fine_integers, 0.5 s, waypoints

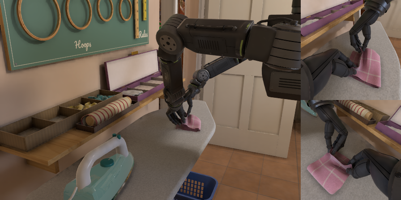R 472 -188 920, -30 25 -92, 85 51 -14, 0, tips 13 37 103, 18 48 106, 3 47 105, -10 43 102, -23 44 92. L 460 -106 921, -38 -30 -87, -82 54 17, 0, tips 13 -32 106, 20 -43 106, 3 -42 106, -10 -38 102, -23 -40 92. Base. Camera 37 911 1366, 48 -82 -30, -87 -50 0
47241,-18828,91962,-13853,-23704,-851,0,1324,3659,10277,1847,4850,10556,326,4733,10459,-1046,4288,10235,-2300,4434,9183,45989,-10625,92062,13012,-22961,1093,0,1271,-3242,10557,2013,-4337,10595,329,-4161,10584,-1005,-3806,10249,-2290,-3981,9187,0,0,0

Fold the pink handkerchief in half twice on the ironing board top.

48358,-18733,90742,-13723,-23652,-61,0,1442,5041,9658,1720,3787,10120,373,4434,10249,-1046,4278,10233,-2307,4475,9183,47114,-10474,90794,13032,-23053,704,0,1457,-5604,9544,1660,-2933,9987,393,-3488,10232,-1005,-3800,10249,-2286,-4048,9177,0,0,0
